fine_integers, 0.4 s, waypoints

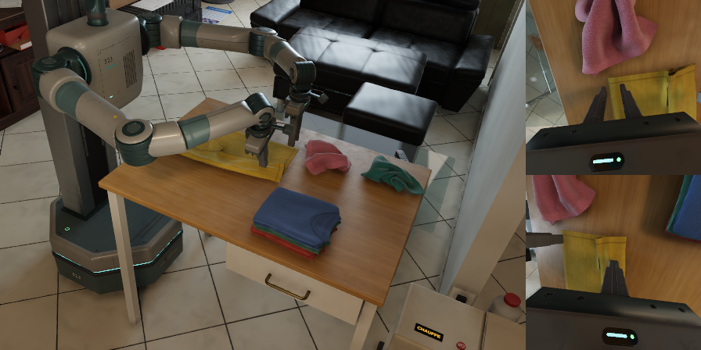R 705 -27 815, -3 33 -94, 3 -94 -33, 0. L 727 169 800, 0 0 -100, 7 -100 0, 32. Base. Camera 1189 -1152 1728, -31 72 -62, 89 45 7
70468,-2699,81533,-28066,-477,330,0,72711,16939,80004,31394,1103,-16,3206,0,0,0

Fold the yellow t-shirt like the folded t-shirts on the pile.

74156,-1281,78925,-27909,-923,165,0,72751,17041,78046,31390,1107,-11,3206,0,1,1
